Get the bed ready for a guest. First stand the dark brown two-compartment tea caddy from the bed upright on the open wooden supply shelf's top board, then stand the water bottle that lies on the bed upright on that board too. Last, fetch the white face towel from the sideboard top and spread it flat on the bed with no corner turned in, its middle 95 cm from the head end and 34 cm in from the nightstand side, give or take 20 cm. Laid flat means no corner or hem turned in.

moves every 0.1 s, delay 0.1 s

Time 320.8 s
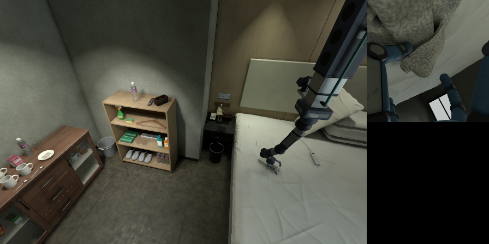C537 R755870544564574480571433478070t500457647i613500631m500543647r386500629e722778521

R510498501
R510496502500500498500
R508495503
R506494504
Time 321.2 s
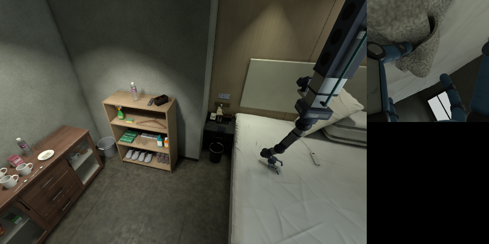C537 R759869544566572480569431479071t500456646i613500631m500543647r386500629e723778522

R505493505
R505493504t500501501
R503496503
hold
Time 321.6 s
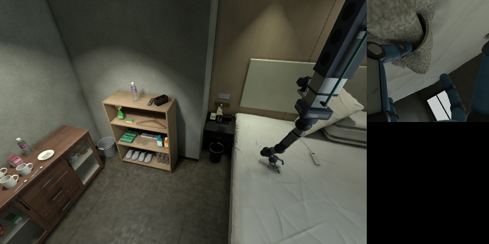C537 R761866546566572480569431479071t500456646i613500631m500543647r386500629e723778522

hold
hold
R498497502500496502500
R496494504500492503500
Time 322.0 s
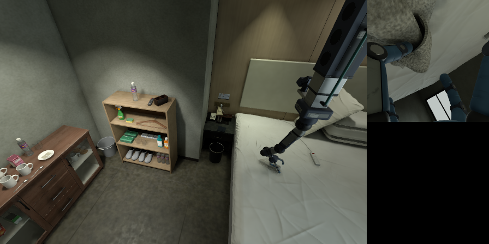C537 R761865547566573482570431480070t500457647i613500631m500543647r386500629e724778521

R497495504501489503500
R499498506501489503500
R502499505500489502500
R502499506500488502500
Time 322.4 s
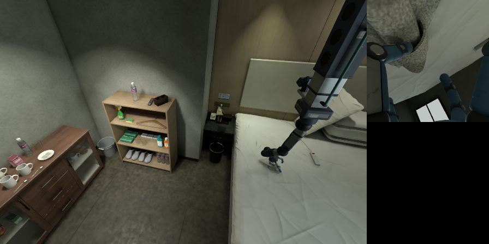C537 R761864549565576493575435492070t500457647i613500631m500543647r386500629e728779514

R502500505500488502500
R502500505500489502500
R501500506500489502500
R502500505500490502500
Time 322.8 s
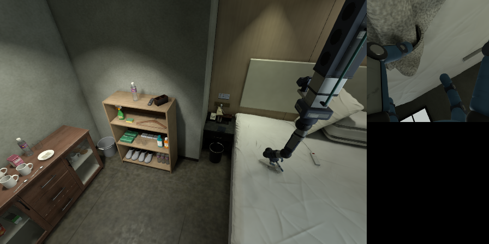C537 R761864552563578504578437505070t500457647i613500631m500543647r386500629e733780508

R502500502500494502500
hold
hold
hold
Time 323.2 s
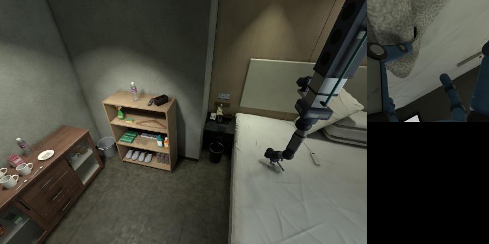C537 R762864553561579507578439510070t500457647i613500631m500543647r386500629e735780506

R496502501t500502500i502500498m500498500
R493504503500502500500t500506500m500494500
R492504505t500509500m500491500
R493505504500502499500t500511500m500489500
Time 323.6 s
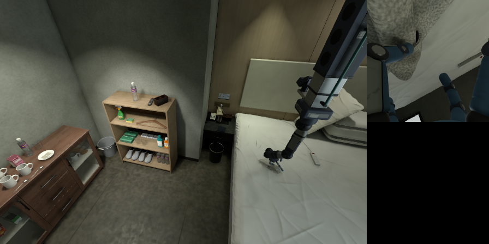C537 R759865554561579506578438508060t500462647i612500631m500538647r386500629e733780508

R496508501500502499500t500502499m500498499
R498509502501502499500t500509497i501500499m500488496r502500502
R500509501501502499500t500502500i502500498m500498500r499500500
R500510500500502499500t500503501m500497501
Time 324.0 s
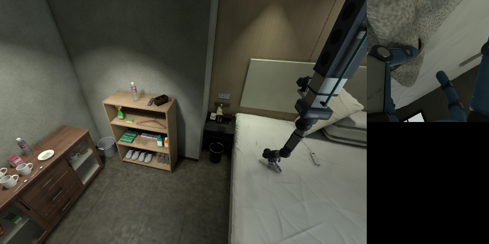C537 R758869555563577505577437505042t500471645i611500632m500528645r386500630e730780512

R501510499t500500501m500500501
R500509500500501499500t500511496i501500499m500483494r502500502
Rt500501500i503500497m500499500r499500499
Rt500503499i503500497m500496499r500500499
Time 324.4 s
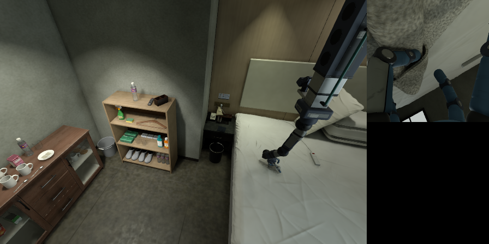C537 R758872555564576504576435504029t500477644i611500633m500521643r387500631e727779515

Rt500495502m500507503r499500499
R500501500i504500496r498500498
Rr496500496
R500500500
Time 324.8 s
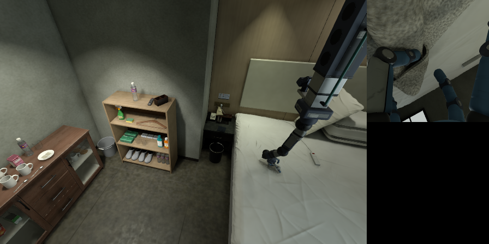C537 R758873555564576504576436504039t500472646i611500633m500527646r388500631e727779515

hold
R502500500500501499500r498500498
R505501500500502496500
R507501499500501495500i504500496
R508500499500501497500
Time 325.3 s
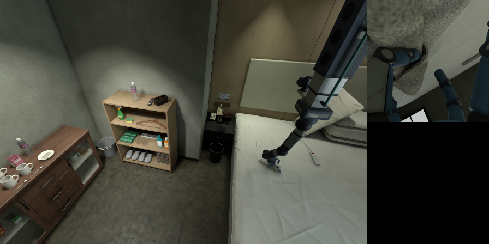C537 R760873554567574503574433503040t500472646i610500633m500528646r389500632e725779518

R509500498500501498500
R508499499500501498500
R508499499500501498500i504500496
R508499499500501498500t500500501
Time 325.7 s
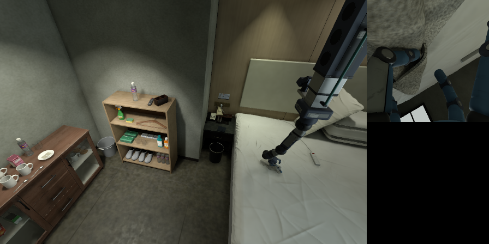C537 R763872554569572502572430502040t500472646i610500633m500528646r389500632e725779519

R506499499
hold
R501500500i504500496
hold
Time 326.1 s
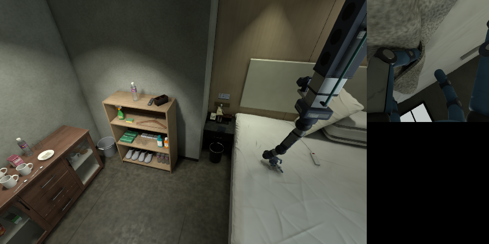C537 R766872554570571501571430501040t500472647i610500633m500528646r389500632e725779520

Rt500502500i505500496
Rt500505499m500497500
Rt500506499m500496500
Rt500506500m500495500
Rt500505500m500495500
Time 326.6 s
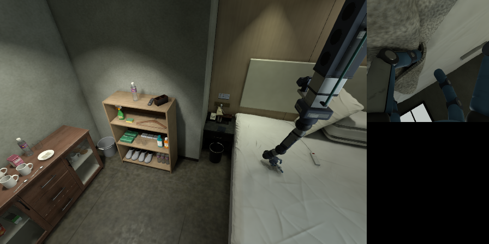C537 R766872554570571501571429501032t500477646i613500630m500525646r389500632e725779520

Rt500505500m500495500
Rt500505500m500495500
Rt500505500m500495500
Rt500505500m500495500
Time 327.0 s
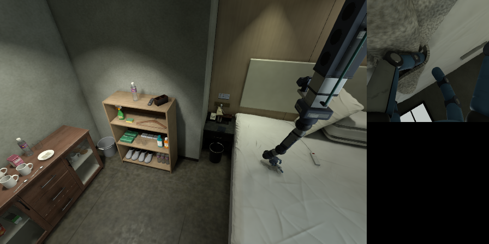C537 R766872554570571501571429501021t500483647i614500630m500520647r389500632e725779520

Rt500505500m500495500
Rt500505500m500495500
Rt500505500m500495500
Rt500505500m500495500
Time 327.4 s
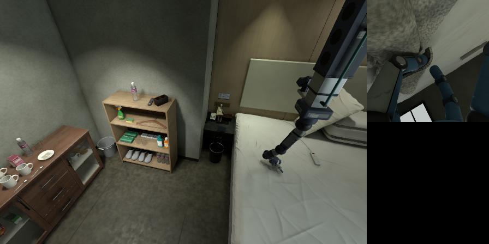C537 R766872554571571501571429501009t500489647i614500630m500514647r389500632e725779520

Rt500505500m500495500
Rt500505500m500494500
Rt500506499m500493499
Rt500507499m500492499
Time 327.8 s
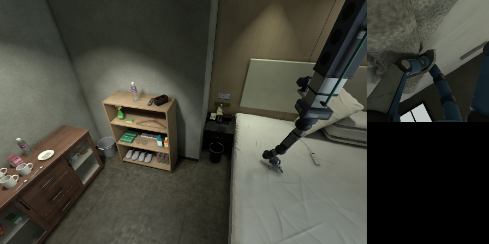C537 R766872554571571501571429501003t500493648i614500630m500511648r389500632e725779520

Rt500509495m500487494
Rt500521487i498500502m500472482r500500499
Rt500531478i495500504m500459467r503500502
Rt500533476i492500506m500457464r505500504
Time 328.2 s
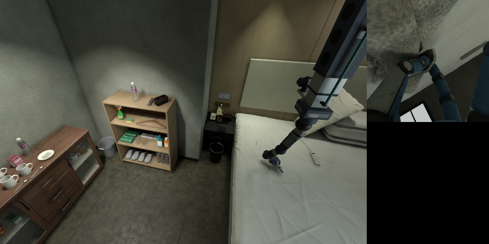C537 R766872554571571501571429501000t500493649i612500632m500510649r392500635e725779520

Ri493500506r505500503
Ri493500505r503500502
Ri493500504r502500501
Ri493500504
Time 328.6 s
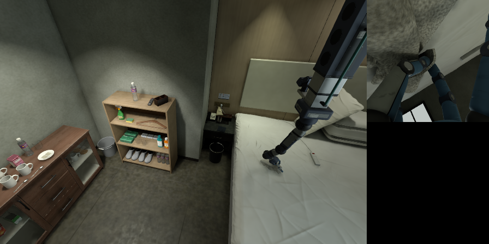C537 R766872554570571501571430501000t500494649i602500639m500509649r401500641e725779520

Ri493500504r498500499
Ri493500504
Ri493500504
R503500500500501502500
